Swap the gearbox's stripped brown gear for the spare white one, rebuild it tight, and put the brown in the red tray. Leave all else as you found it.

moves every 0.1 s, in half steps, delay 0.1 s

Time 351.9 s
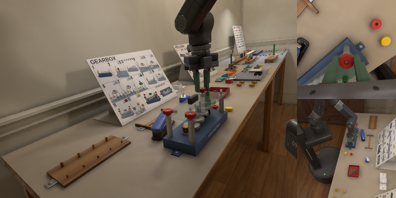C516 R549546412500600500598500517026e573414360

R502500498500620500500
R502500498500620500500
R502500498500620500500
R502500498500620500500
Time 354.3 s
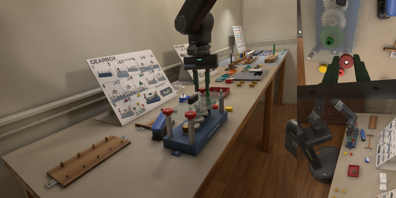C516 R549546411500600500412500548026e573414360

R502500500500544500500
R502498500500534500500
R502498498502524500500
R502498498500498500500
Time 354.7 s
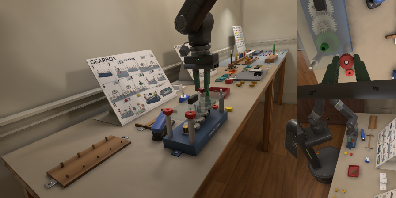C516 R549546412500600500429500571026e573414360

hold
hold
hold
hold
R500498498500528500500
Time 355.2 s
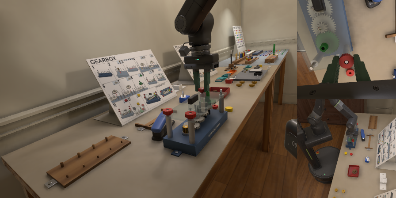C516 R549546412500600500429500571026e573414360

R500498498500558500500
R500498498500574500500
R502498498500572500500
R502498498500550500500
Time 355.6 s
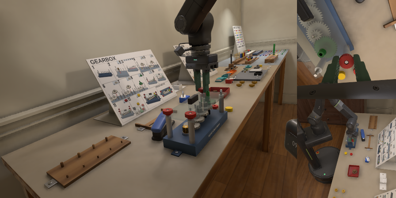C516 R549546411500600500455500590027e573414360

R502500498500526500515
R500500498500510500511
hold
hold
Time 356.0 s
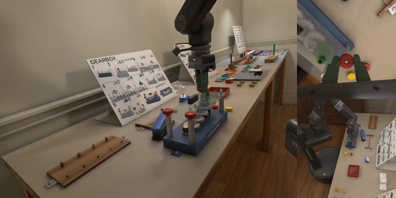C516 R549546411500600500478500597026e573414360

hold
R502498498
hold
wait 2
R502474500502488500500
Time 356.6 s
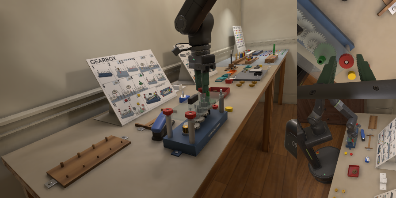C516 R549546412500600499478501598038e573414360

R507448505502470500500
R518440516500440500500
R531450531500414500500
R545474544500402500500
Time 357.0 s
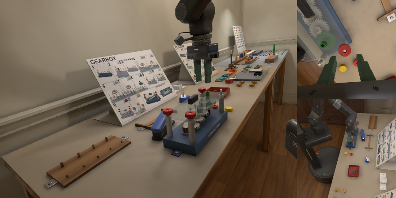C516 R551537414500600500448500586038e578411356

R552500551500398500500
R552526553500398500500
R547544549500398500500
R536562534502398500500
